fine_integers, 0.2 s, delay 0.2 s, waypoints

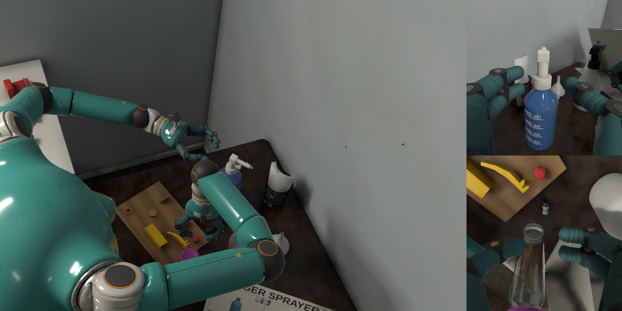R 387 -102 810, -16 -21 -96, 81 -58 0, 34, tips 0 -28 130, 12 23 131, -12 23 131. L 550 79 885, 40 -91 1, -91 -40 0, 47, tips 0 33 146, 12 -32 147, -12 -31 146. Base. Camera -138 -643 2300, 42 39 -82, 78 -62 11
38727,-10177,80987,26680,13709,-3634,3399,0,-2802,12964,1151,2313,13054,-1152,2300,13066,54960,7864,88453,14972,-9793,15198,4694,0,3271,14557,1151,-3156,14666,-1152,-3110,14646,0,0,0

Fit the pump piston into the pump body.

38276,-10911,77855,26721,13714,-3507,2454,0,-2158,12905,1152,2050,12989,-1152,2134,13078,55007,7846,88547,14945,-9776,15223,4737,0,3216,14560,1152,-3024,14665,-1151,-3058,14644,-39,-48,-5
